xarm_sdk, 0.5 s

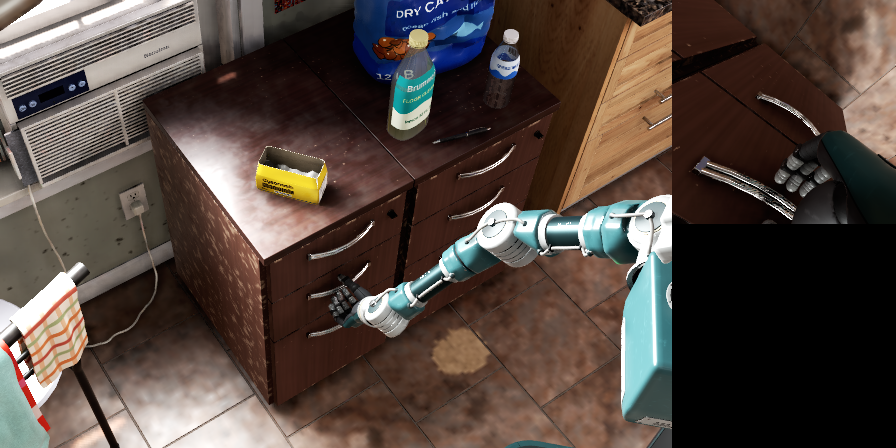R 593 -355 100, 70 -70 -17, -12 12 -99, 36, tips 15 20 124, 21 71 126, 4 71 125, -12 72 122, -28 73 109. Camera 450 763 1855, 9 -59 -80, -98 -18 3
arm.set_servo_cartesian([593.1, -355.4, 100.2, -99.8, -0.3, -135.1])
arm.set_gripper_position(319)
arm.move_thumb(15.2, 20.0, 124.4)
arm.move_index(20.9, 71.2, 125.5)
arm.move_middle(4.1, 71.0, 125.1)
arm.move_ring(-12.3, 72.0, 121.7)
arm.move_little(-27.6, 73.0, 109.2)

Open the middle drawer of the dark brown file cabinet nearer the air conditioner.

arm.set_servo_cartesian([597.8, -359.9, 100.1, -99.9, -0.3, -135.0])
arm.set_gripper_position(161)
arm.move_thumb(15.4, 28.3, 124.5)
arm.move_index(20.9, 59.5, 125.6)
arm.move_middle(4.2, 61.2, 125.2)
arm.move_ring(-12.3, 62.2, 121.7)
arm.move_little(-27.7, 63.2, 109.3)
